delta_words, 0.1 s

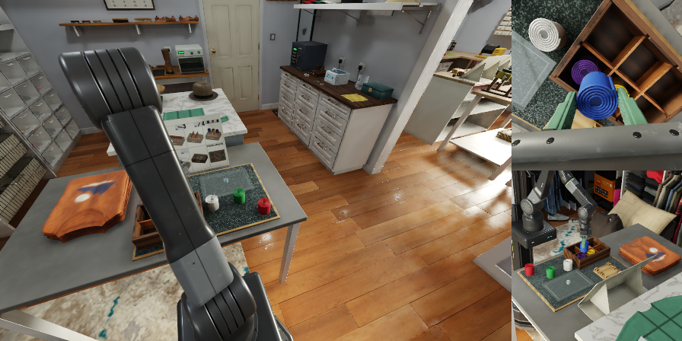R -314 570 546, 0 100 0, -44 0 -90, 55. Base. Camera 728, 0 65 76, 100 0 0

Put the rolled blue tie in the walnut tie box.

R left 37 down 2 near 12 tipaway 0 close 10 B500500500
